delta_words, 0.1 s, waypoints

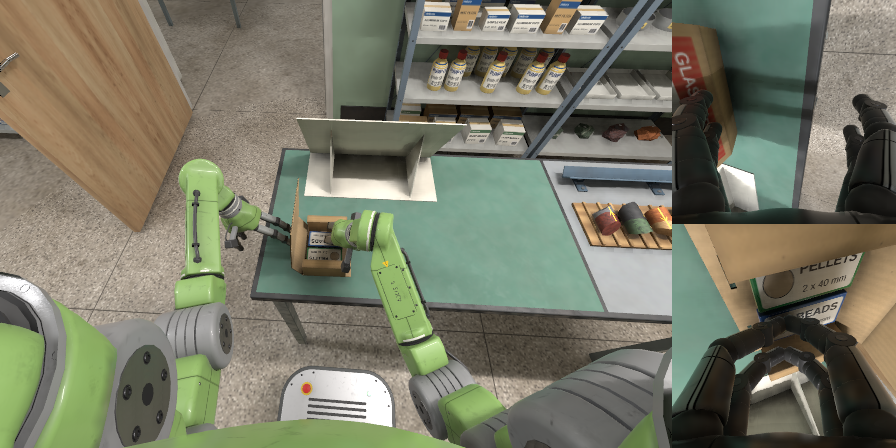R 5 699 394, -29 85 44, -94 -35 5, 0, tips 18 -4 145, 18 6 147, -18 5 147, -18 -5 147. L -192 687 379, 32 95 -2, -95 32 5, 126, tips 18 74 146, 18 -76 146, -18 -75 146, -18 74 147. Base. Head 4 58. Camera 1598, 0 85 53, 100 0 0

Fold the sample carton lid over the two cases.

R left 1 down 5 near 1 tipnear 1 tipright 1t501508496i500481490m500482491r500518491 L right 6 up 2 tipaway 0t500500501i500498499m500492496r500500500 B500499500 E500499
